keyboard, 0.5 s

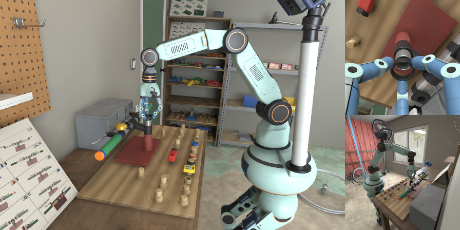R -91 332 915, 0 100 0, -98 0 18, 30, tips 0 -23 146, 20 11 146, -20 12 147. Base. Camera 1410, 2 34 94, 100 -5 0

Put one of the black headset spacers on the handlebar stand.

> a1 f3 s2 x15
